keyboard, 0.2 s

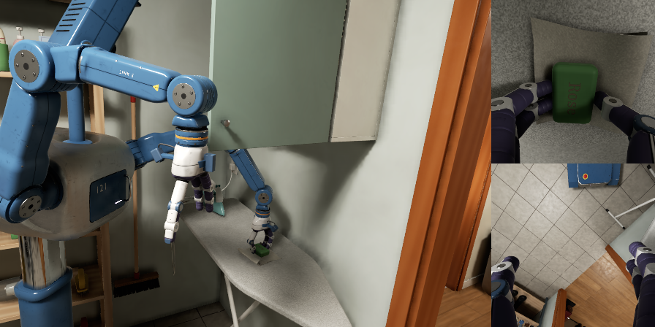R -90 276 595, 0 100 0, 29 0 96, 126, tips 0 -75 146, 12 74 147, -12 74 147. L 105 693 1244, 0 100 -1, -77 0 -64, 45, tips 0 32 145, 12 -30 147, -12 -31 146. Camera 1601, 2 26 97, 100 -7 0

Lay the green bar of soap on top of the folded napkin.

L> f1 x15
